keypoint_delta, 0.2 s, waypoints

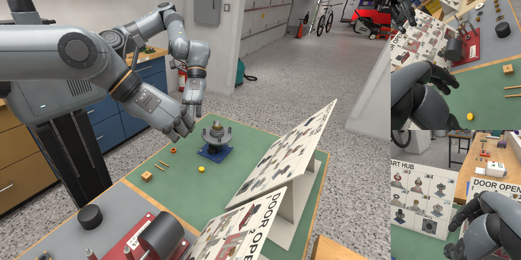R -34 256 376, 27 85 45, 77 9 -63, 9, tips 17 28 124, 25 64 125, 6 44 75, -13 40 66. L -19 360 584, 0 100 1, 10 -1 100, 76, tips 17 0 124, 28 -93 125, 6 -93 124, -13 -40 67. Camera 554, 0 57 82, 100 0 0

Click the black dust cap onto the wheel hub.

R493476479495511481489508488t500499500i500501500m500500499r500500500 L471507473496501503505500494t500500499i500499500m500499500r500500500
